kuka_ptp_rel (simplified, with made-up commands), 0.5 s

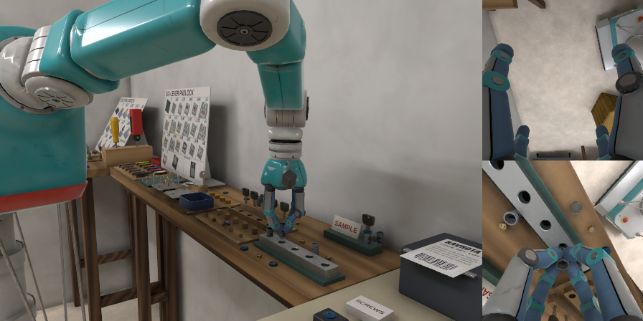R joints 66 102 -86 118 94 -63 -54, 337 -473 50, -1 1 -100, 11 99 1, 7, tips 0 -10 123, 10 0 123, 0 11 123, -11 0 123. L joints 70 126 -63 123 -64 86 -49, 269 502 238, 0 0 -100, 42 -91 0, 126, tips 0 73 123, 73 0 123, 0 -73 123, -73 0 123. Torso joints 405. Base. Camera -240 -864 294, 75 64 -18, 65 -76 0

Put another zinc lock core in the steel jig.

R: PTP_REL {A1 -0.79, A2 -0.82, A3 -0.36, A4 -0.20, A5 -0.96, A6 0.99, A7 0.63}
R: GRIP(0.0)
